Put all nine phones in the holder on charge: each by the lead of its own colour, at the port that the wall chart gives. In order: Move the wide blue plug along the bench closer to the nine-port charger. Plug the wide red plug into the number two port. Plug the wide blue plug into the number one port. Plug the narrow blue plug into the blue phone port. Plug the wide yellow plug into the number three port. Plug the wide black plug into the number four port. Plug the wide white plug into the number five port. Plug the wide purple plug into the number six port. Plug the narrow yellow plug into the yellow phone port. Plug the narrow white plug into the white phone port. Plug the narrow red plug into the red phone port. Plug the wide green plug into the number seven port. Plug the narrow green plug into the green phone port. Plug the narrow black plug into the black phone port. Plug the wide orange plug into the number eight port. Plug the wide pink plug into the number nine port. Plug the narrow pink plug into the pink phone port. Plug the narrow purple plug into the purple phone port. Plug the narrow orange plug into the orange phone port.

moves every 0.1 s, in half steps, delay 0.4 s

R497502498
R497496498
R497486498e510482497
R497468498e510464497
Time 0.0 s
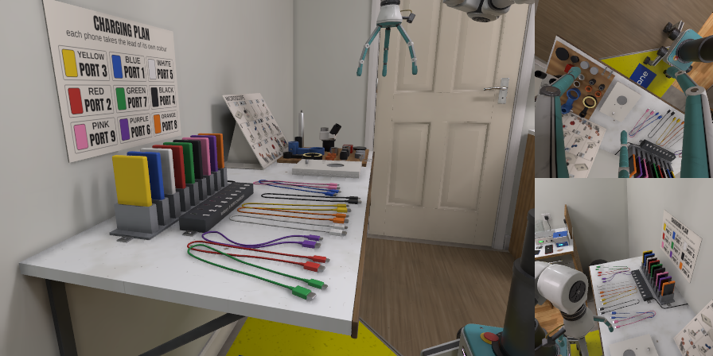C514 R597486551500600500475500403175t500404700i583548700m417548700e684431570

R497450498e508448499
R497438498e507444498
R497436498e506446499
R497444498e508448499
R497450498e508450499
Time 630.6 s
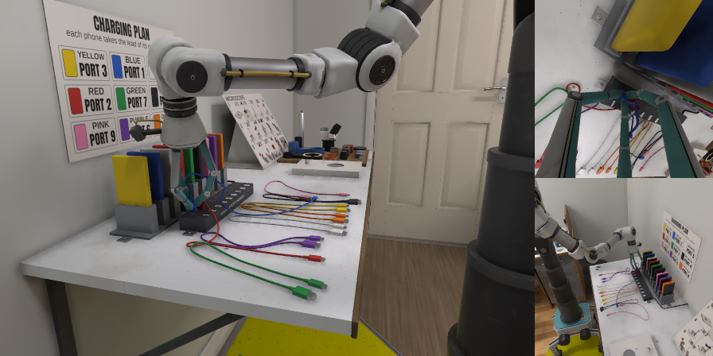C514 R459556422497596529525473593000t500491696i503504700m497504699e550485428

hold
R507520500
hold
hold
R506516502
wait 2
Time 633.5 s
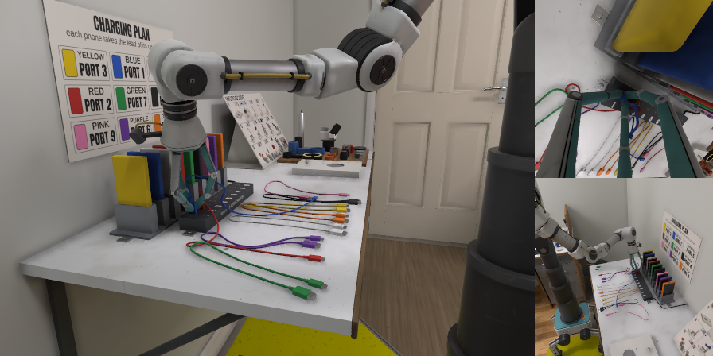C514 R459557422497596529525473593000t500491696i503505700m497505699e549485427

R502502501
R502498501
R502496501
R502496501
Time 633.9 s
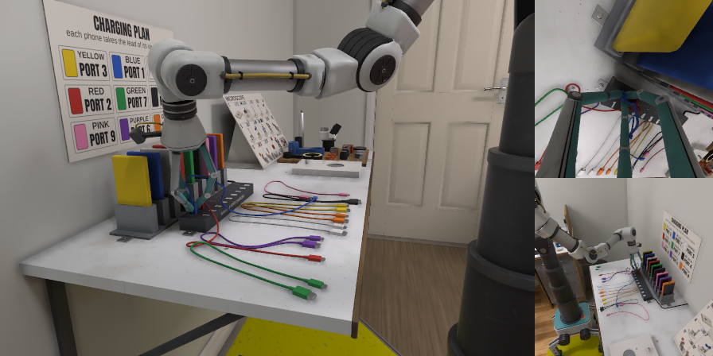C514 R459557422497596529525473593000t500491696i503505700m497504699e550485428

R502496501
hold
hold
R502498501
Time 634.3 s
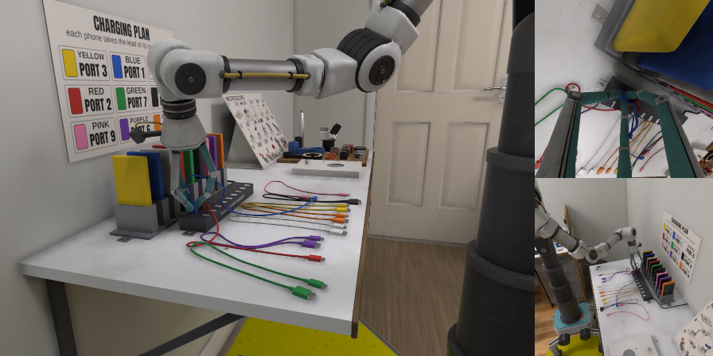C514 R459556422498596529525473593000t500490696i503504700m497504700e550485428

R502500501
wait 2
Rt500506496i479485486m521486487
Rt500487500i512505500m488505500
Rt500488499i512505500
R503502500t500487500
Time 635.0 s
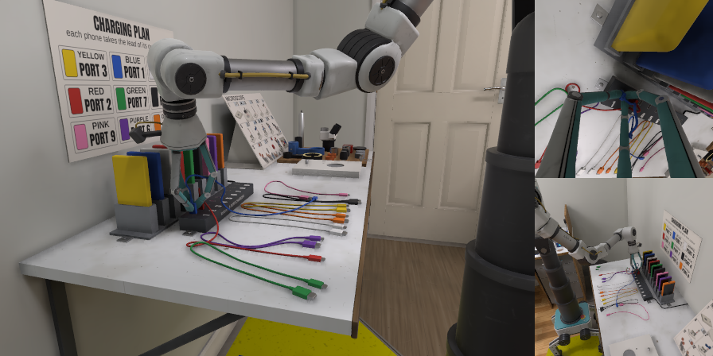C514 R459556422498596529525473593000t500490696i503504700m497504700e550485428

Rt500498502i506503501m495503501
Rt500503502i502501500
Rt500504502
Rt500501502
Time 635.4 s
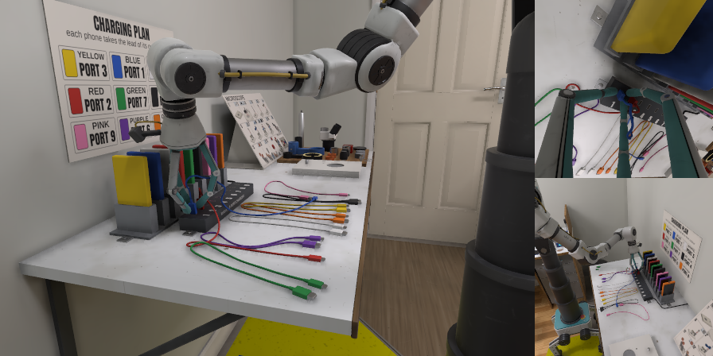C514 R459556422497596528525473593024t500476696i514508699m486508699e550485428

hold
hold
hold
R502486501
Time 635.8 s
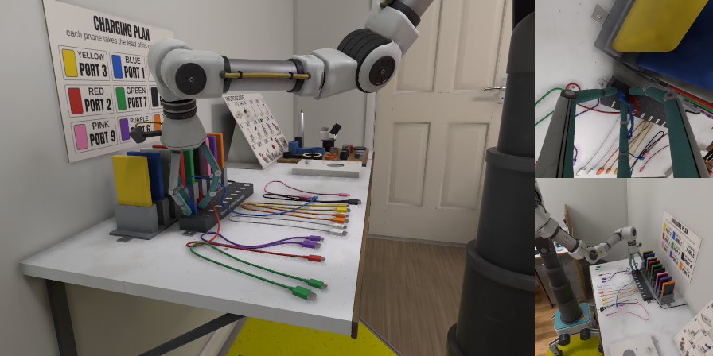C514 R459556422498596528525473593025t500478699i515509699m485509700e550485428

R502472501
R501456496
R500452490
R495444474e474482488
R490444463
R494458468
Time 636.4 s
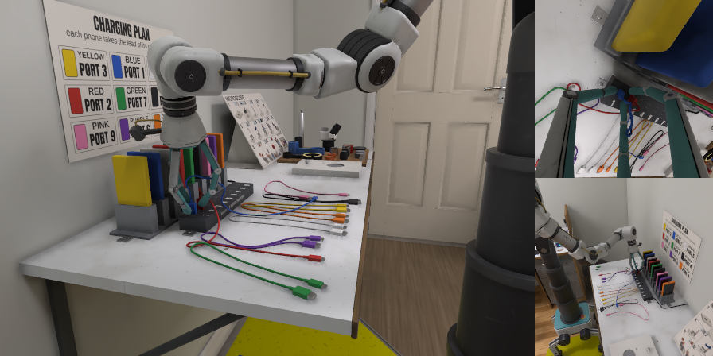C514 R459553422497596528525473593025t500478699i515509699m484508700e550485428

R498480483
hold
hold
hold
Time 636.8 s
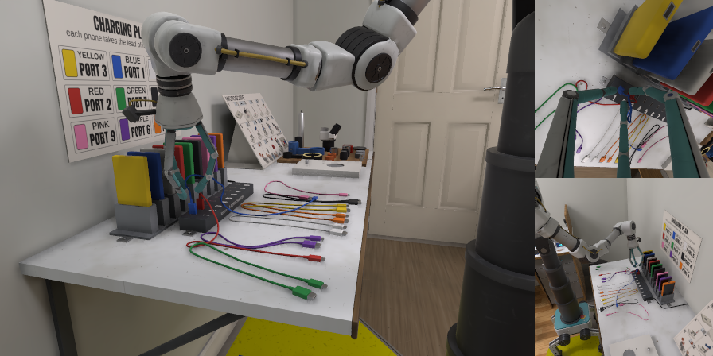C514 R458544417497596528525473593025t500478699i515509699m485509700e547483426

Rt500502500i494496500m506497500
hold
hold
hold
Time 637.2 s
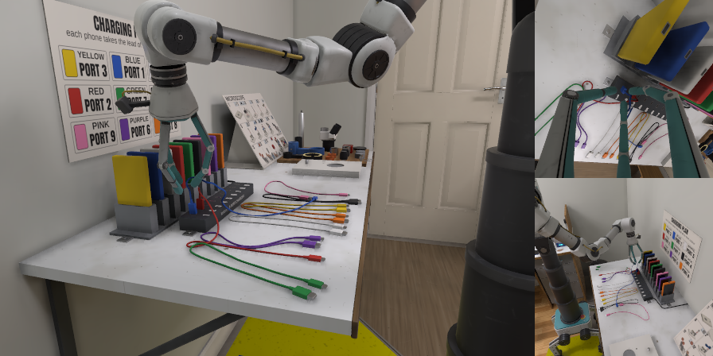C514 R457543416498596528525473593025t500478699i515509699m485509700e546483426

hold
hold
hold
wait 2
R511472478498498499500
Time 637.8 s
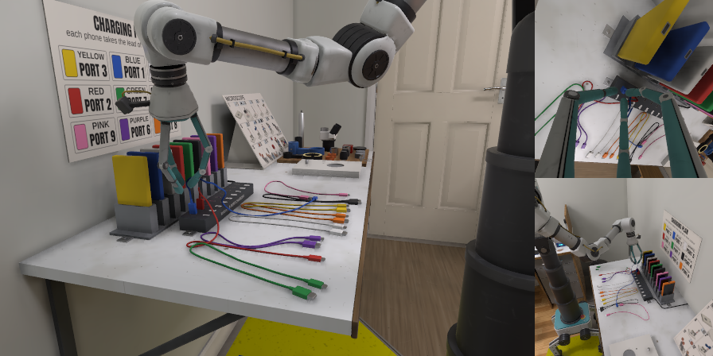C514 R458543416498596528525473593015t500480699i510505699m490506700e546483426

R524446458498494499500
R549440452497482498500
R572456467495468496500e535524516
R588476483495458494500e550530537
R591488495493454492500e549522562
R589496501493454490500e542508581
R586498509493454490500e539500589
